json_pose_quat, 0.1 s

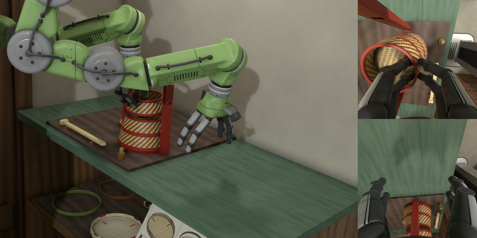R 427 -391 929, 2 21 -98, -100 9 0, 126, tips 18 -74 147, 18 74 147, -18 74 147, -18 -74 147. L 401 -100 964, 11 -2 -99, -99 -1 -11, 2, tips 19 7 146, 18 -10 146, -18 -10 146, -18 7 146. Base. Camera -482 -1199 1405, 67 67 -33, 73 -68 8
{"right": {"position": [0.427, -0.391, 0.929], "rotation": [0.078, -0.672, 0.733, 0.071], "gripper": 0.126, "thumb": [0.018, -0.074, 0.147], "index": [0.018, 0.074, 0.147], "middle": [-0.018, 0.074, 0.147], "ring": [-0.018, -0.074, 0.147]}, "left": {"position": [0.401, -0.100, 0.964], "rotation": [0.032, -0.709, 0.703, -0.043], "gripper": 0.002, "thumb": [0.019, 0.007, 0.146], "index": [0.018, -0.010, 0.146], "middle": [-0.018, -0.010, 0.146], "ring": [-0.018, 0.007, 0.146]}, "base": [0.000, 0.000, 0.000]}

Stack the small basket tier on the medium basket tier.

{"left": {"position": [0.402, -0.100, 0.963], "rotation": [0.033, -0.709, 0.703, -0.047], "gripper": 0.000, "thumb": [0.018, 0.000, 0.143], "index": [0.018, 0.001, 0.142], "middle": [-0.018, 0.003, 0.140], "ring": [-0.018, -0.004, 0.141]}}
